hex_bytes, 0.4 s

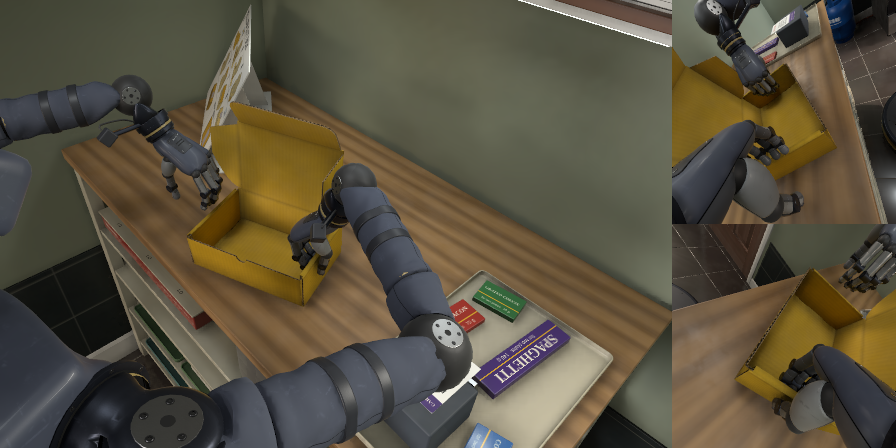R -18 726 702, 18 98 -8, -88 20 44, 4, tips 15 37 123, 21 55 123, 4 57 123, -12 57 120, -28 59 109. L -273 663 829, -3 100 2, -93 -4 35, 52, tips 15 -14 124, 21 -80 125, 4 -81 125, -13 -79 122, -28 -81 110. Base. Camera 1653, 2 66 75, 100 -3 0

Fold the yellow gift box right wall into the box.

800800800800800800FFF8008008008008008008008008008008008008008008006D2B6679192C80064E3B37FE86E8018017958007FE79D80380078D80380378C7F1800800800
